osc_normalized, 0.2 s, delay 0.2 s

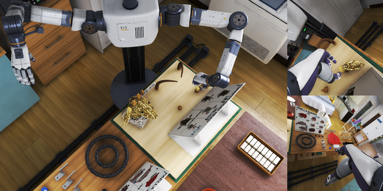R 416 -467 520, 0 0 -100, 100 0 0, 96, tips 15 -12 123, 21 106 124, 4 106 125, -13 107 122, -28 104 102. L 353 364 87, 9 -15 -98, 86 50 0, 21, tips 15 -21 124, 15 -72 125, 6 -43 74, -10 -40 66, -21 -39 60. Base. Camera 1119 -25 1636, -43 3 -90, 10 99 -1

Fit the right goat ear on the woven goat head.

[0.000, 0.000, 0.000, 0.000, 0.000, 0.000, -1.00, 0.000, 0.000, 0.000, 0.000, 0.000, 0.000, 0.000, 0.000, 0.000, 0.000, 0.000, 0.000, 0.000, 0.000, 0.000, 0.008, -0.002, -0.081, 0.000, 0.000, 0.000, 0.56, 0.000, 0.000, 0.000, 0.000, 0.000, 0.000, 0.000, 0.000, 0.000, 0.000, 0.000, 0.000, 0.000, 0.000, 0.000, 0.000, 0.000, 0.000]
